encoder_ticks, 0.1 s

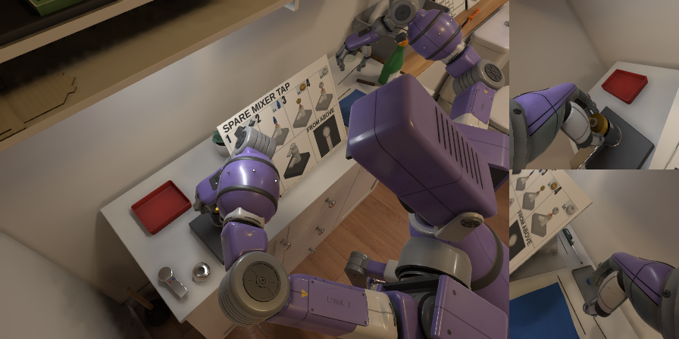R joints 122 99 -62 90 105 -79 -23, 425 -536 158, 0 0 -100, 97 26 0, 38, tips 15 20 124, 24 73 126, 7 74 125, -10 40 66. L joints 148 24 -100 96 76 -104 117, 581 104 122, 1 -1 -100, -64 -76 0, 37, tips 13 -19 124, 23 -71 125, 6 -71 125, -10 -42 56. Torso joints 256. Camera 308 401 825, 27 -51 -82, -89 -45 -2
3432,3178,1342,3066,3247,1151,1789,38,15,20,124,24,73,126,7,74,125,-10,40,66,3727,2326,906,3144,2909,866,3374,37,13,-19,124,23,-71,125,6,-71,125,-10,-42,56,256

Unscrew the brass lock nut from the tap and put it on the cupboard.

3432,3178,1341,3065,3248,1152,1788,38,15,20,124,24,73,126,6,73,125,-10,40,66,3725,2311,906,3122,2921,848,3387,22,18,-28,123,23,-69,125,6,-70,125,-10,-42,57,256
